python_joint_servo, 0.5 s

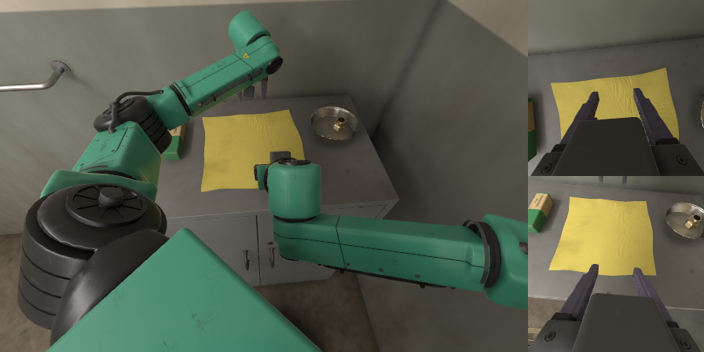R joints 89 -3 -108 111 36 -63 88, 373 244 125, 48 51 -72, 71 -70 -2, 56. L joints 51 58 -43 82 50 -86 59, 556 469 104, 28 26 -92, 70 -71 1, 56. Torso joints 824. Camera 110 49 547, 45 38 -81, 64 -77 0
right.servo_j([1.560, -0.046, -1.887, 1.930, 0.630, -1.092, 1.536])
right.gripper.move(0.056)
left.servo_j([0.881, 1.013, -0.758, 1.440, 0.866, -1.501, 1.023])
left.gripper.move(0.056)
torso.move(0.824)

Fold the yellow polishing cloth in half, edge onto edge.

right.servo_j([1.472, -0.174, -1.991, 1.775, 0.461, -1.017, 1.590])
left.servo_j([0.841, 1.043, -0.746, 1.416, 0.866, -1.480, 1.064])
torso.move(0.825)
